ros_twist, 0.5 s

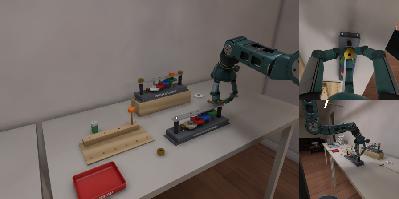R 412 -58 909, 0 0 -100, -94 35 0, 27, tips 0 -22 151, 19 11 151, -19 11 151. Base. Camera -151 546 1257, 83 -39 -40, -44 -90 -3

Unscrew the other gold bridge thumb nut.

twist: {linear: {x: -0.001, y: 0.001, z: 0.000}, angular: {x: 0.01, y: 0.00, z: -1.56}}
gripper: {position: 0.027}
thumb: {thumb_x: 0.000, thumb_y: 0.000, thumb_z: 0.000}
index: {index_x: 0.000, index_y: 0.000, index_z: 0.000}
middle: {middle_x: 0.000, middle_y: 0.000, middle_z: 0.000}
cmd_vel: {linear: {x: 0.000, y: 0.000}, angular: {z: 0.000}}
